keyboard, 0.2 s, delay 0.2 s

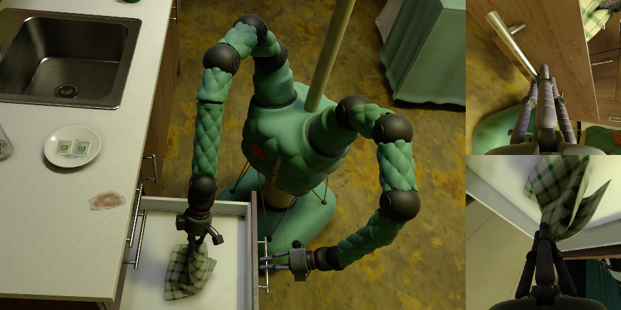R -24 1184 551, -9 91 -40, 27 41 87, 9. L 216 1306 570, -94 34 2, -34 -94 0, 19. Camera 1822, 7 78 62, 100 -8 0

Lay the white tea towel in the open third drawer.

R> d23 f31 w8 i2 q1 l2 x9 L> x19
